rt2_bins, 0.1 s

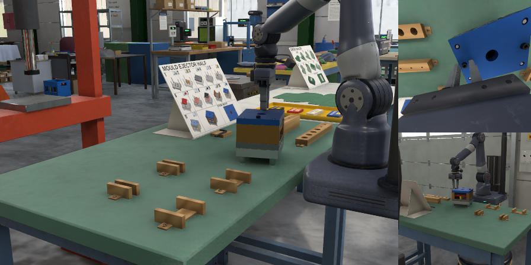R 381 -99 1006, 0 0 -100, -22 98 0, 24. Base. Camera -177 1190 1252, 52 -82 -23, -85 -53 -1

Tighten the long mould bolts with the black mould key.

0 128 128 132 128 128 128 199 128 128 128
